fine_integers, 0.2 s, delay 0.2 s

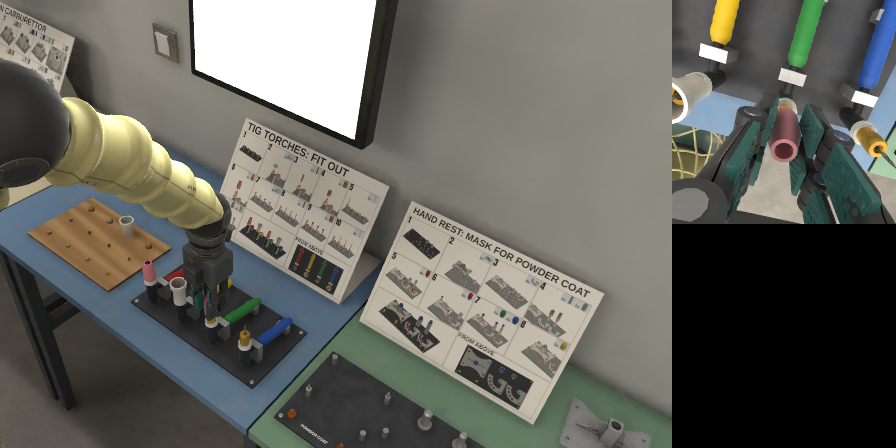R 564 -428 139, 0 0 -100, 0 -100 0, 21. Base. Camera 21 -1010 1026, 66 39 -64, 57 -81 10
56442,-42772,13878,-31367,-1,27,2127,0,0,0

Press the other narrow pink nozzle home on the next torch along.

56439,-42824,13439,-31370,-3,13,16,3,1,4
